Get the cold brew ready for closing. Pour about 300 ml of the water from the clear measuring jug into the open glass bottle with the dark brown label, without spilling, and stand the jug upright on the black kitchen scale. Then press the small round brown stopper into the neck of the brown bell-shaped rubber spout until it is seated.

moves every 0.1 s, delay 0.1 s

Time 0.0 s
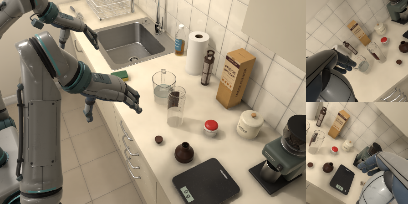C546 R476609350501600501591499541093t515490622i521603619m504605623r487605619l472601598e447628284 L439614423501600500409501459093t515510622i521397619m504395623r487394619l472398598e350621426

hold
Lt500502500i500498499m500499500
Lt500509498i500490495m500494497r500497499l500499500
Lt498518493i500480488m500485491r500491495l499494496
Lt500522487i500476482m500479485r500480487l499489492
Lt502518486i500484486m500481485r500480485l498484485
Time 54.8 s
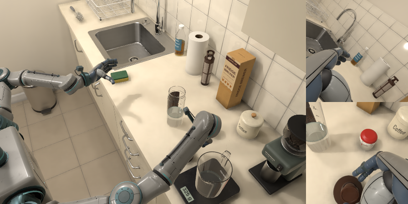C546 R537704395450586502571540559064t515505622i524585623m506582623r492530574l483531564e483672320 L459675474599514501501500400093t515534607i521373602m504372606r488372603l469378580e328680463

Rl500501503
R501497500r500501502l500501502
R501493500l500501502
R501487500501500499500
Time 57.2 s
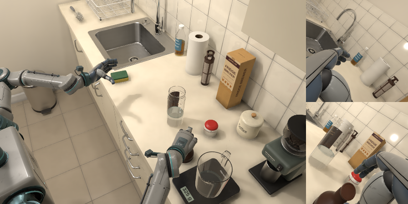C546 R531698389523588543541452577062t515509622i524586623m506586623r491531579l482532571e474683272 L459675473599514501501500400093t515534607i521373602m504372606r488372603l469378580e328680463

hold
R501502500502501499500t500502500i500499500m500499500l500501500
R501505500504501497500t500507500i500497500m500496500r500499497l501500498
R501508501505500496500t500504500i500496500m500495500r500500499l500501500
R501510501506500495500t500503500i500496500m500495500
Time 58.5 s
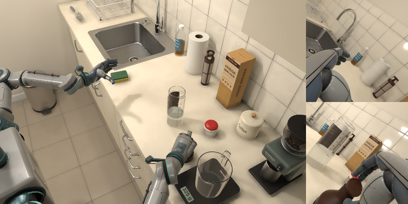C546 R533704392529582550538442572042t515519621i523576623m506575623r491531577l482532569e474687271 L459675474599514501501500400093t515534607i521373602m504372606r488372603l469378580e328681463

Rt500502501i500494500m500496501r500500501l500500501
Rt500503500i500494500m500496500
Rt500503501i500494500m500498500
Rt500504500i500499500m500500499
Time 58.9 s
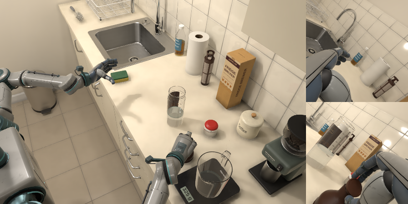C546 R533704392529582550538442572034t515523622i524571623m506572623r491531578l482532570e474687271 L459675474599514501501500400093t515534607i521373602m504372606r488372603l469378580e328681463

R500501500t500504500m500501500
Rt500502499i500495499m500497499
Rt500505498i499491499m500494499r500499497l501500498
Rt500506499r500499496l502499496
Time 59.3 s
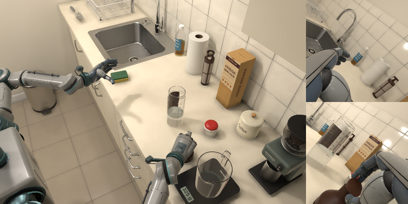C546 R533704392529582550538442572032t515524622i524570623m506572623r491531578l482532570e474687271 L459675474599514501501500400093t515534607i521373602m504372606r488372603l469378580e328681463

Rt500507498r500499496
Rr500499496l502499496
Rr500499496l501499496
Rr500499496
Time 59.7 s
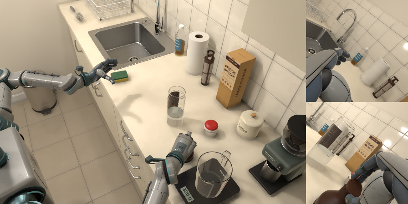C546 R533704392529582550538442572031t515524621i524569623m506571623r492529573l483530564e474687271 L459675474599514501501500400093t515534607i521373602m504372606r488372603l469378580e328681463

Rt501507499r500499496l501500497
Rr500499496
hold
R500500500r500500496l500501498
R500497500499502501500
R500493500498503502500
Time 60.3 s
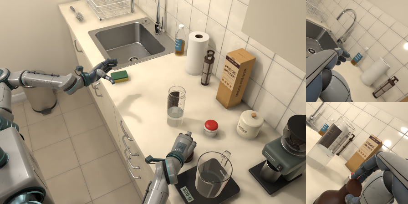C546 R533704392529582550539443572031t515524622i524569623m506571623r492528568l483531560e474686272 L459675474599514501501500400093t515534607i521373602m504372606r488372603l469378580e328681463

R500490500497503503500
R500490501496505504500m500497499r500501498
R500493502494507505500
R501495503493508507500
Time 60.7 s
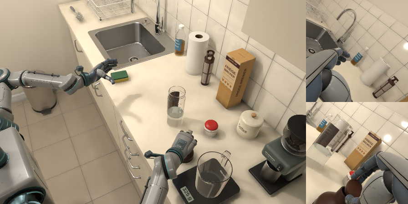C546 R532701392527586543547449572031t515524622i524569623m506571623r492529567l483531559e476684274 L459675473599514501501500400093t515534607i521373602m504372606r488372603l469378580e328681463

R501496504492509508500
R501497504492510508500
R501498504491510508500
R501498504491510508500e508493520
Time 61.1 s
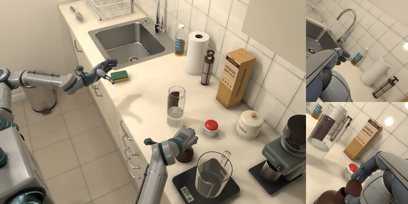C546 R533700393521593529562464570031t515524622i524569623m506571623r492529566l483531558e479681282 L459675473599514501501500400093t515534607i521373602m504372606r488372603l469378580e328681463

R502498504492510508500e508494522
R502500504492510508500
R502500504491510507500
R502500503491510508500
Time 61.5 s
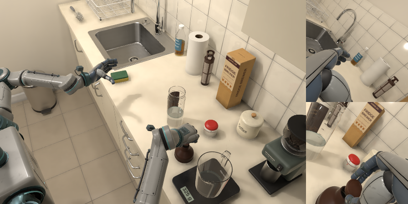C546 R533700394512598515576481563031t515524622i524569623m506571623r492529566l483531558e482677291 L459675473599514501501500400093t515534607i521373602m504372606r488372603l469378580e328680463

R502500503492509508500
R502501503493508507500
R502501502494506505500
R501500502496504503500
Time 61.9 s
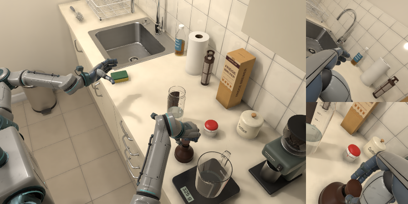C546 R534700395502600502585497553031t515524622i524569623m506571623r492529566l483531558e483673300 L459675474599514501501500400093t515534607i521373602m504372606r488372603l469378580e328680463

R500500501498502501500
hold
hold
R500502500500500500500
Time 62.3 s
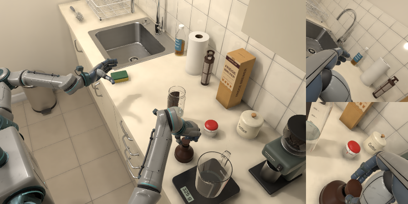C546 R534700395500600500586500551031t515524622i524569623m506571623r492529566l483531558e483672302 L459675473599514501501500400093t515534607i521373602m504372606r488372603l469378580e328680463

R501504500
R501506500
R500506500
R500505500
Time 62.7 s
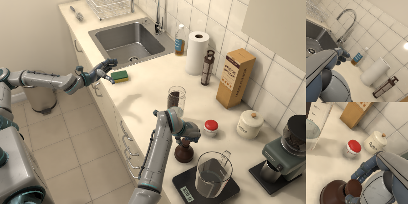C546 R534702395500600500586500551031t515524622i524569623m506571623r492529566l483531558e483673301 L459675474599514501501500400093t515534607i521373602m504372606r488372603l469378580e328680463

R500505500
R500505500
R500504500
R500503500
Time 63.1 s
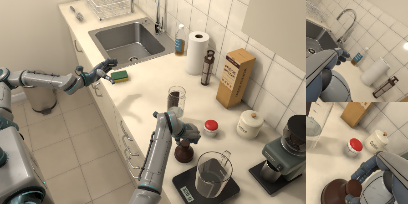C546 R534704395500600500586500551031t515524622i524569623m506571623r492529566l483531558e484674301 L459675474599514501501500400093t515534607i521373602m504372606r488372603l469378580e328680463

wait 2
R500500500
hold
Rt502508498m500498500r500500498
Rt502506499i500496500
Rt500502500i500499500m500499500r500500499
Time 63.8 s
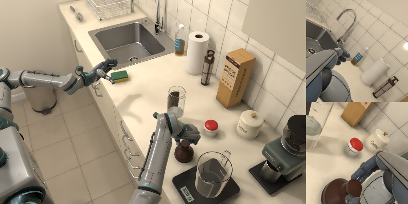C546 R534705395500600500586500551031t516524622i524569623m506571623r492529566l483531558e484674301 L459675474599514501501500400093t515534607i521373602m504372606r488372603l469378580e328680463

Rt499499500i500501500m500501500r500500501
Rt499497500i500504500m500503500
Rt500495500i500505500m500505500
Rt500488500i499515499m500512500r499500503l499501504
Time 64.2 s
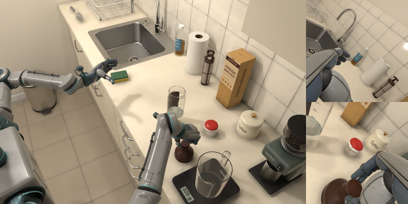C546 R534705395500600500586500551036t515521622i524572624m506573623r492529567l483531559e484674301 L459675474599514501501500400093t515534607i521373602m504372606r488372603l469378580e328680463

Rt500491500i500512499m500509500r499502505l499500508
Ri500507499r499502505l500500505
Rr500502505l500500503
R500497500r500501503l501500504
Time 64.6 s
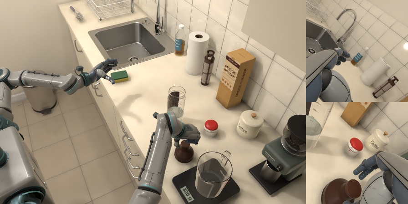C546 R534705395500600500586500551056t515512622i524583623m506583623r491531573l482531565e484674301 L459675474599514501501500400093t515534607i521373602m504372606r488372603l469378580e328680463

R500494500t500501500i500499500l500500505
R500491499r500500502l500501502e500501500
R500490499t500502500i500498500m500499500r500500502l500501503
R500491499t500506499i500496500m500497499r500499501l500501501
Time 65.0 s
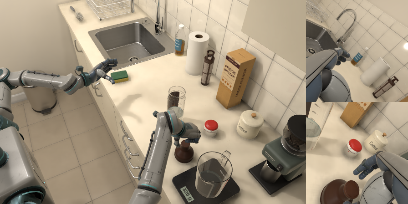C546 R534702395500600500586500551055t515512622i524583623m506583623r492532576l482531568e484673301 L459675474599514501501500400093t515534607i521373602m504372606r488372603l469378580e328680463

R499493500t500501500i500499500m500499500r500500501l500501502
R499496500t500504499i500497500m500497499r500499499
Rt500498500i500501500m500500501r500500501
Rm500500501
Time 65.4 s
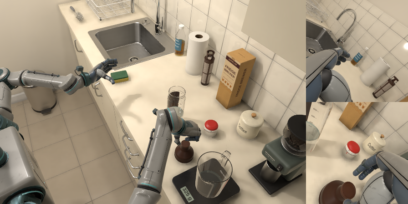C546 R534699395500600500586500551049t515516622i524580623m506580623r492531578l482532570e483672302 L459675474599514501501500400093t515534607i521373602m504372606r488372603l469378580e328680463

Rt500502500i500495500m500496500
Rm500494499
Rm500494499r500500499
Rt500502500i500495500m500495500
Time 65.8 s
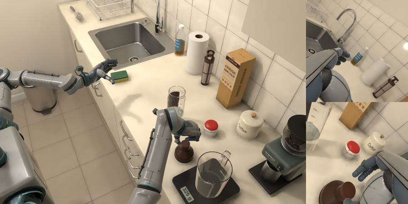C546 R534699395500600500586500551043t515518622i524575623m506575623r492531579l482532570e483672302 L459675474599514501501500400093t515534607i521373602m504372606r488372603l469378580e328680463

Rt500502500i500495500m500496500
Rm500496500
Rt500504500i500496500m500496500
Rt500504500i500496500m500496500
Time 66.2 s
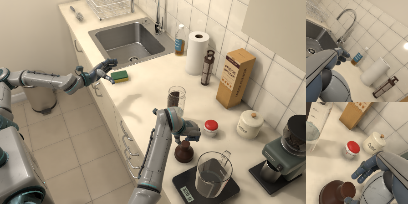C546 R534699395500600500586500551035t515520622i524570623m506570623r492531578l482532570e483672302 L459675474599514501501500400093t515534607i521373602m504372606r488372603l469378580e328680463

Rt500504500i500496500m500496500
Rt500504500i500495500m500496500
Rt499504500i500495500m500496500
Rt499504500i500495499m500496500
